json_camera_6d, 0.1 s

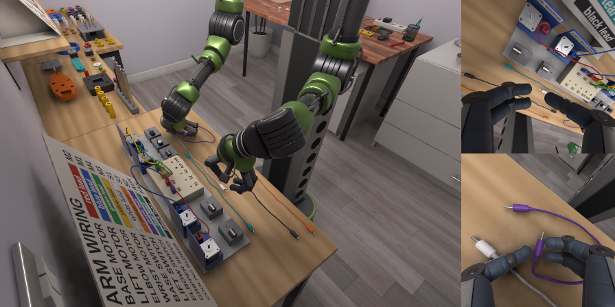R -175 -83 1080, 29 29 91, 95 -2 -30, 18, tips 0 -18 129, 12 17 130, -12 17 130. L -7 75 676, -17 64 75, -89 -43 16, 17, tips 0 18 130, 12 -17 130, -12 -16 130. Base. Camera 1502, 2 -72 -70
{"right": {"position": [-0.175, -0.083, 1.080], "rotation": [0.071, -0.958, 0.278, 0.955, -0.015, -0.298], "gripper": 0.018, "thumb": [0.000, -0.018, 0.129], "index": [0.012, 0.017, 0.130], "middle": [-0.012, 0.017, 0.130]}, "left": {"position": [-0.007, 0.075, 0.676], "rotation": [-0.425, 0.635, -0.645, -0.889, -0.428, 0.164], "gripper": 0.017, "thumb": [0.000, 0.018, 0.130], "index": [0.012, -0.017, 0.130], "middle": [-0.012, -0.016, 0.130]}, "base": [0.000, 0.000, 0.000]}

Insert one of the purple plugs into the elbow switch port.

{"right": {"position": [-0.174, -0.083, 1.081], "rotation": [0.071, -0.958, 0.278, 0.955, -0.016, -0.298], "gripper": 0.013, "thumb": [0.000, -0.014, 0.129], "index": [0.012, 0.012, 0.130], "middle": [-0.012, 0.012, 0.130]}, "left": {"position": [-0.007, 0.074, 0.676], "rotation": [-0.425, 0.635, -0.645, -0.889, -0.428, 0.164], "gripper": 0.018, "thumb": [0.000, 0.018, 0.130], "index": [0.012, -0.017, 0.130], "middle": [-0.012, -0.017, 0.130]}, "base": [0.000, 0.000, 0.000]}
